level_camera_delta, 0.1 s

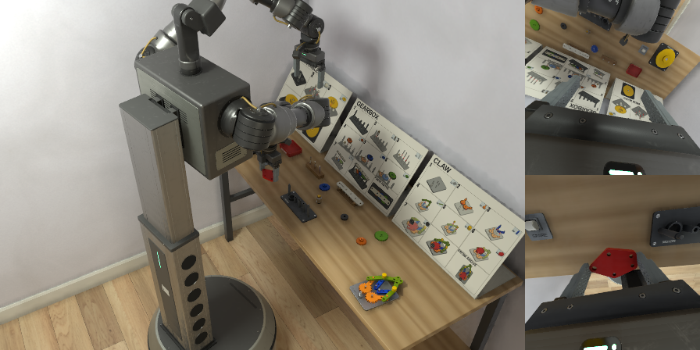R -3 1381 1673, 0 100 0, 59 0 -81, 81. L 147 989 1735, 0 100 0, -66 0 75, 110. Base. Camera 1449, -1 64 77, 100 2 0

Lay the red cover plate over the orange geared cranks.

R523475460500490500490 L500500500500500500500 B500500500
